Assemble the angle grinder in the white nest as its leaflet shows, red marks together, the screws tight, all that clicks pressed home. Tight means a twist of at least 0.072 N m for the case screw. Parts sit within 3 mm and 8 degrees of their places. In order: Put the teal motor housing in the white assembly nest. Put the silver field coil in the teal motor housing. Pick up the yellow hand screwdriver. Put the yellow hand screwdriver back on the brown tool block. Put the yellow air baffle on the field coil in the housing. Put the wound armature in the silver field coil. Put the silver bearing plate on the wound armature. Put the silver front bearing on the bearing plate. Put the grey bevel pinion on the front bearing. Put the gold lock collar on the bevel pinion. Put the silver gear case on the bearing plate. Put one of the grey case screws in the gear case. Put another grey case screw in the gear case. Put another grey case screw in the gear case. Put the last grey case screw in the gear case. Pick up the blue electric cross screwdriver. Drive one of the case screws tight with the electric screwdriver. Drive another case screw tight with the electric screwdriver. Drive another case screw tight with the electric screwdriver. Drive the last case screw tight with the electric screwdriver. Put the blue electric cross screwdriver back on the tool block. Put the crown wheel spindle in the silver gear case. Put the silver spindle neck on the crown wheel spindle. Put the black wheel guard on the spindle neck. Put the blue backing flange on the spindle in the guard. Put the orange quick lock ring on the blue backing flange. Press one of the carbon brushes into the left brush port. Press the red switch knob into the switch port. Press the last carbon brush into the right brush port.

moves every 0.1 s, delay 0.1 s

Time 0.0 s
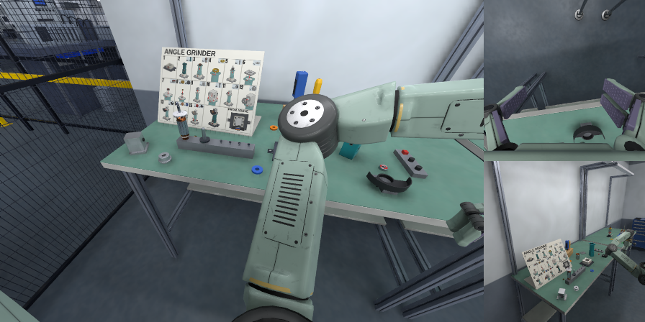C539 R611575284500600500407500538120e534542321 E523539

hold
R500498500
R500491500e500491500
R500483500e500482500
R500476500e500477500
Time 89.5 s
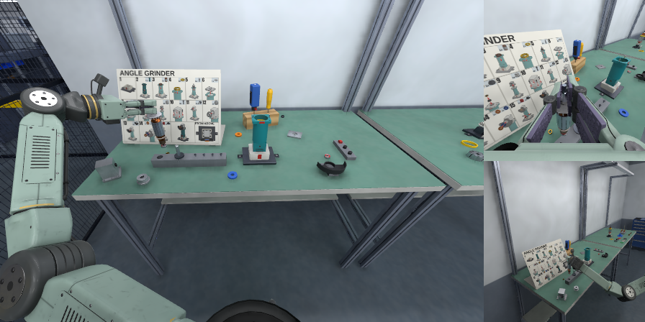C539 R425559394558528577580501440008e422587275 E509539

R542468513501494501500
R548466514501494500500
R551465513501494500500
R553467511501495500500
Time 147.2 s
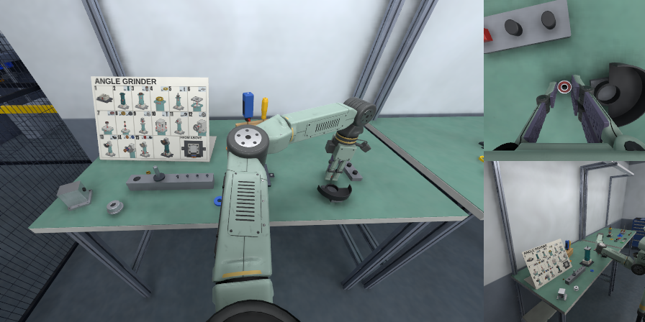C539 R587617374501600501487501401025e506563333 E509539

hold
hold
hold
R499495500
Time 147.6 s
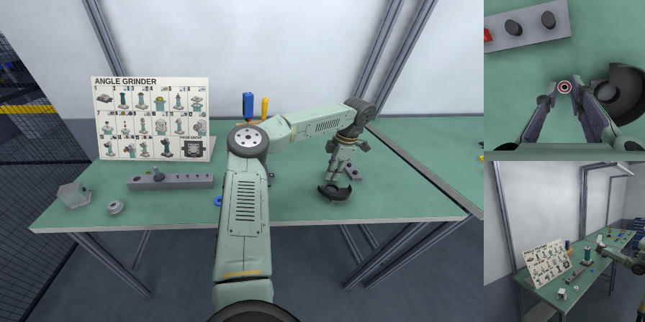C539 R587617374501600501487501401024e506563333 E509539

R498485501
R492478501499500500500
R484476501499499500500
R475475502499498500500
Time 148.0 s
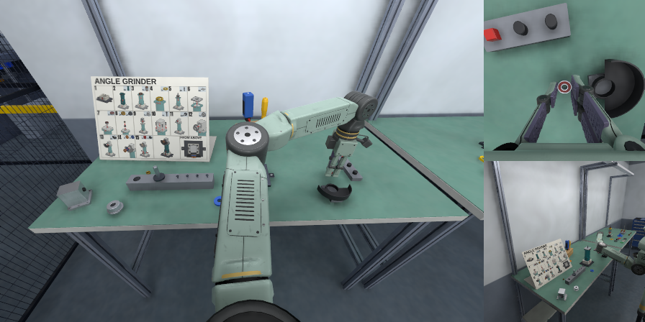C539 R585611374501600500487500401024e505560332 E509539

R469468503498498499500
R464463504498497499500
R461460504499497499500
R459459504499497500500
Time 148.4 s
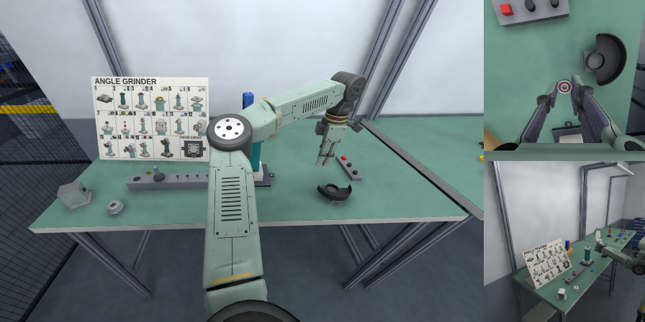C539 R572598375502600499491499400024e495554330 E509539

R458459504499496500500
R457459504500495500500
R457460504500495500500
R455461504500494500500
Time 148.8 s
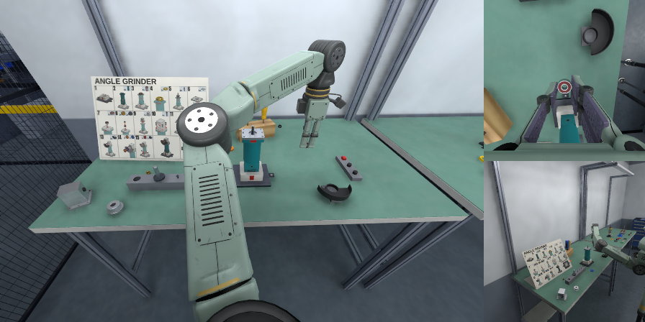C539 R551577377503600499497499400024e482544323 E509539

R455464502501492500500
R452468501501490501500
R449472500500489502500
R450480498500488502500
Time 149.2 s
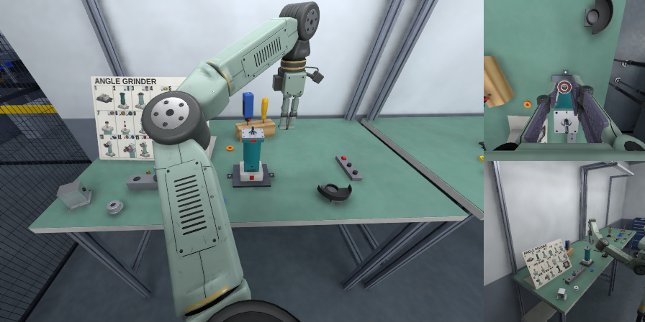C539 R534564377504600500508500400024e475539317 E509539

R452488496500486502500
R464497495499488502500
R477505496499492502500
R489507498499496502500
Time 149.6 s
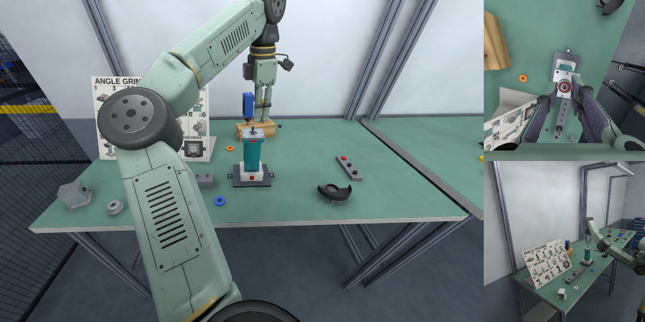C539 R514558375502600500527500404024e465536310 E509539

R495504500
R499501500
hold
hold
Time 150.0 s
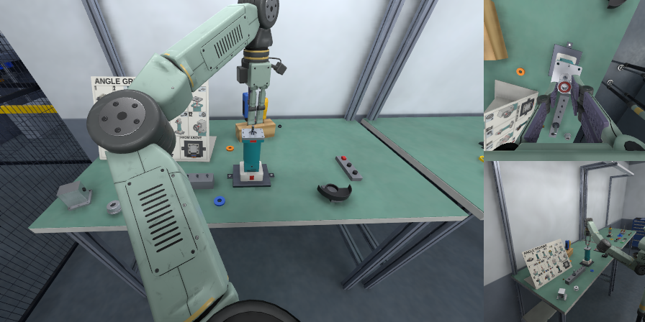C539 R511560375500600499530499405024e463537309 E509539

hold
R501500499501500500500
hold
hold
R500501500
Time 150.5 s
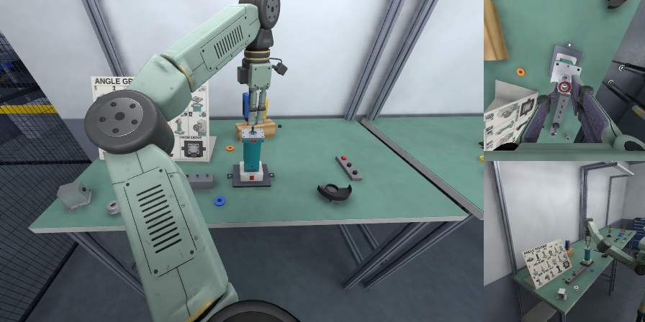C539 R511560375500600500530500405024e463537308 E509539

R500504500
R500506500
R500506500
R500506500
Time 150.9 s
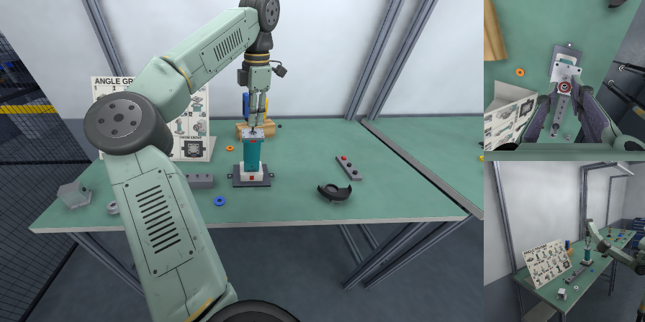C539 R511562374500600500530500405024e462537308 E509539

R500505500
R500506500
R500506500
R500506500
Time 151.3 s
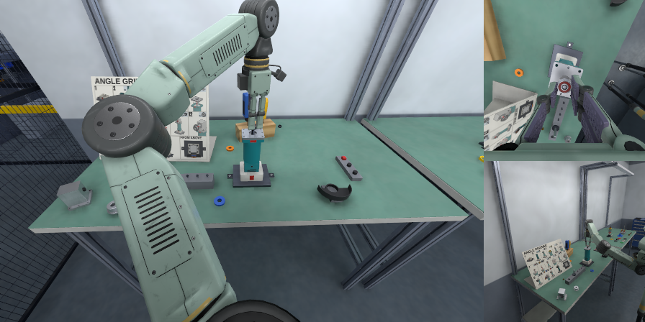C539 R511564374500600500530500405024e461538308 E509539

R500505500
R500505500
R500505500
R501506500
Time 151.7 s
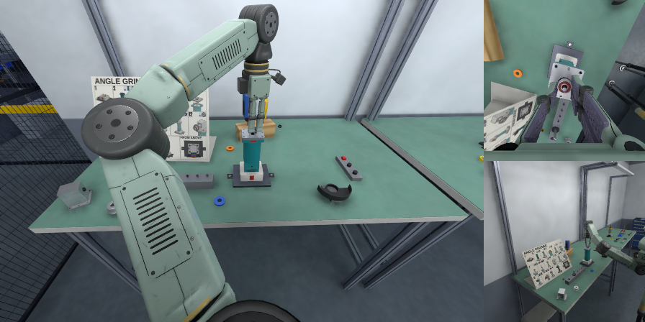C539 R511566374500600500530500405024e460539308 E509539

R501505500
R500503501
R500502501
R500502500
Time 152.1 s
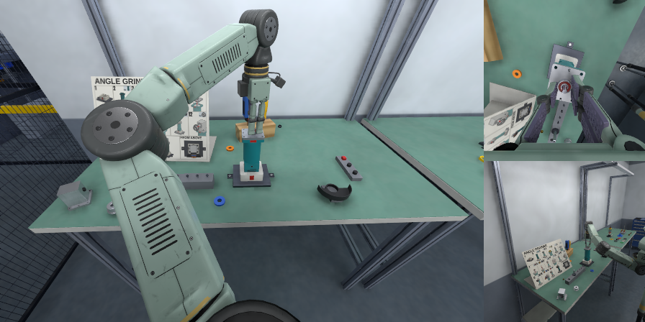C539 R511568375500600500530500405024e459540309 E509539

hold
R500499500
hold
hold
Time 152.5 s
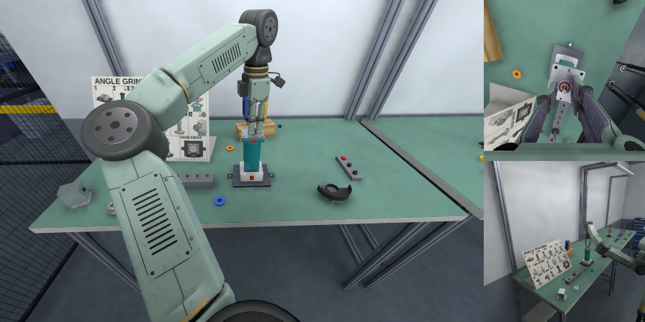C539 R511568375500600500530500405024e459540308 E509539

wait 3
R500499500
hold
R499500500
R499501500
R500502500
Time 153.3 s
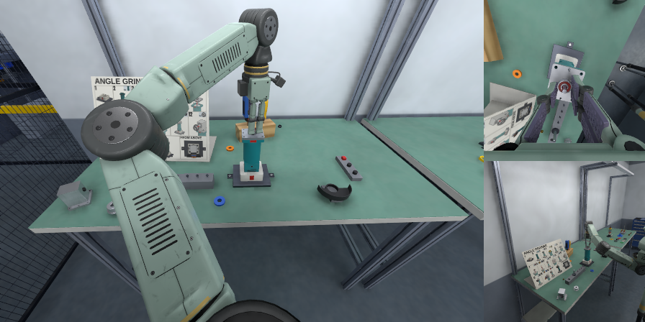C539 R511568375500600500530500405024e459540308 E509539

hold
R501502500
hold
hold
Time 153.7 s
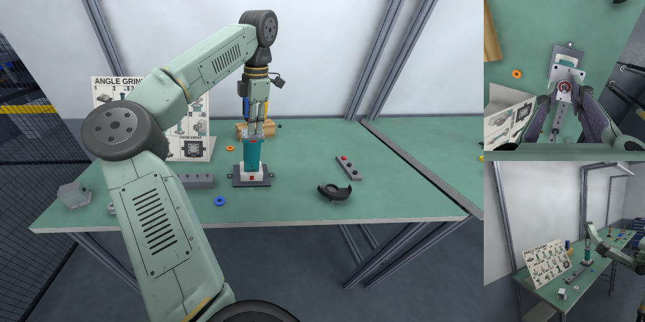C539 R511568375500600500530500405024e459540309 E509539

R500501501
R500502501
R499502500
R499502500
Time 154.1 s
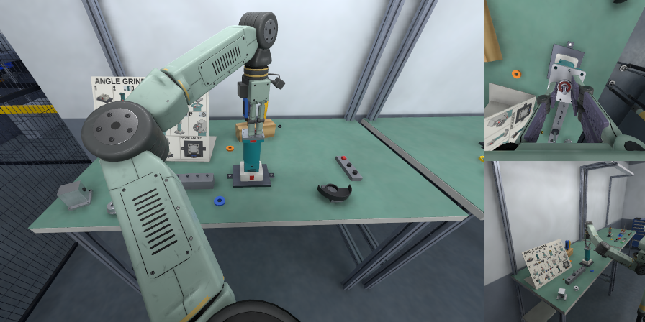C539 R511569375500600500530500405024e459541309 E509539

hold
R500501499
R501501499
hold
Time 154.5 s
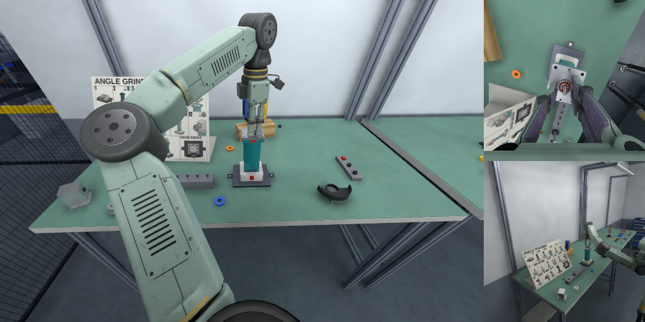C539 R511569374500600501530501405024e458541308 E509539

R501502500
hold
hold
R500500500
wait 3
R500500500500500500516
hold
hold
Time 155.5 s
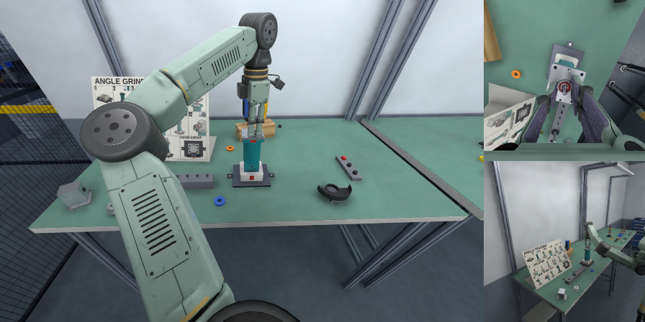C539 R511569374500600500530500405024e458541308 E509539

hold
hold
hold
R500498500
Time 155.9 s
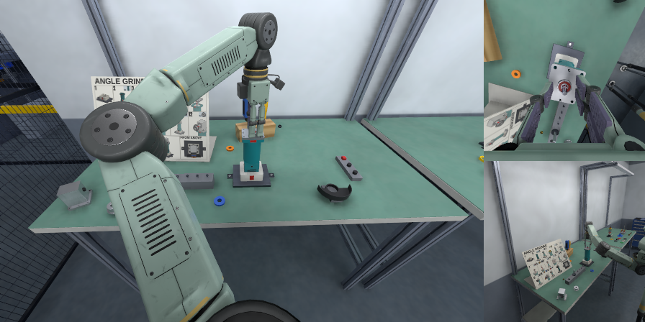C539 R511569374500600500530500405040e458541308 E509539

R500489500
R500481500
R494481497
R486485495500499499500
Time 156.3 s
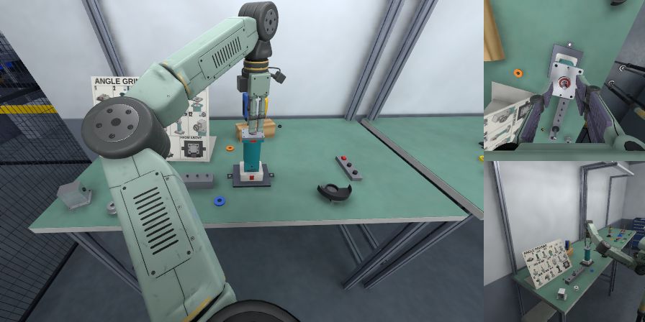C539 R510563374500600500530500405040e460538308 E509539

R477492494500500498500
R472498496500502498500
R468507505500504499500
R466514514500507500500
